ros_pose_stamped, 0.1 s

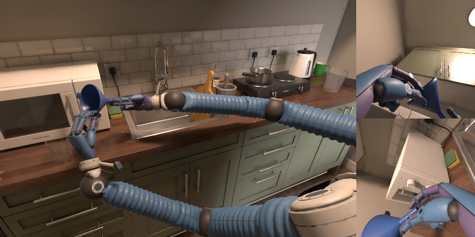R 695 579 387, -17 96 22, 87 25 -42, 36, tips 15 16 145, 24 67 142, 7 67 142, -9 31 70. L 618 653 377, 77 -48 43, 3 -64 -77, 1, tips 14 -34 144, 23 -50 142, 6 -49 142, -10 -36 58. Camera -56 623 711, 80 -33 -49, -38 -92 -1
right_pose: {position: {x: 0.6948, y: 0.5788, z: 0.3866}, orientation: {x: -0.496, y: -0.378, z: -0.357, w: 0.696}}
right_gripper: {position: 0.0356}
right_thumb: {thumb_x: 0.0149, thumb_y: 0.0164, thumb_z: 0.1446}
right_index: {index_x: 0.0238, index_y: 0.0669, index_z: 0.1424}
right_middle: {middle_x: 0.0067, middle_y: 0.0672, middle_z: 0.1419}
right_ring: {ring_x: -0.0086, ring_y: 0.0312, ring_z: 0.0703}
left_pose: {position: {x: 0.6176, y: 0.6530, z: 0.3769}, orientation: {x: -0.378, y: 0.377, z: -0.823, w: 0.193}}
left_gripper: {position: 0.0005}
left_thumb: {thumb_x: 0.0143, thumb_y: -0.0342, thumb_z: 0.1436}
left_index: {index_x: 0.0233, index_y: -0.0503, index_z: 0.1424}
left_middle: {middle_x: 0.0057, middle_y: -0.0490, middle_z: 0.1420}
left_ring: {ring_x: -0.0096, ring_y: -0.0358, ring_z: 0.0576}

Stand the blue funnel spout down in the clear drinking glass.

right_pose: {position: {x: 0.6980, y: 0.5702, z: 0.3835}, orientation: {x: -0.495, y: -0.378, z: -0.357, w: 0.696}}
right_thumb: {thumb_x: 0.0151, thumb_y: 0.0160, thumb_z: 0.1446}
right_index: {index_x: 0.0236, index_y: 0.0670, index_z: 0.1422}
right_middle: {middle_x: 0.0067, middle_y: 0.0670, middle_z: 0.1419}
right_ring: {ring_x: -0.0086, ring_y: 0.0314, ring_z: 0.0704}
left_pose: {position: {x: 0.6177, y: 0.6530, z: 0.3770}, orientation: {x: -0.378, y: 0.377, z: -0.823, w: 0.193}}
left_gripper: {position: 0.0000}
left_thumb: {thumb_x: 0.0159, thumb_y: -0.0504, thumb_z: 0.1419}
left_index: {index_x: 0.0217, index_y: -0.0416, index_z: 0.1385}
left_middle: {middle_x: 0.0058, middle_y: -0.0417, middle_z: 0.1382}
left_ring: {ring_x: -0.0096, ring_y: -0.0359, ring_z: 0.0576}
